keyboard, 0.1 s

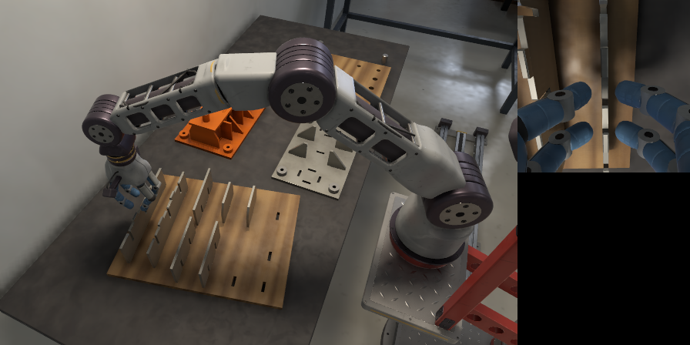R -292 731 553, 0 100 0, -98 0 19, 18, tips 18 -17 146, 18 17 146, -18 17 146, -18 -17 146. Base. Camera 840, 0 75 66, 100 0 0

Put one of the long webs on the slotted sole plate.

> f8
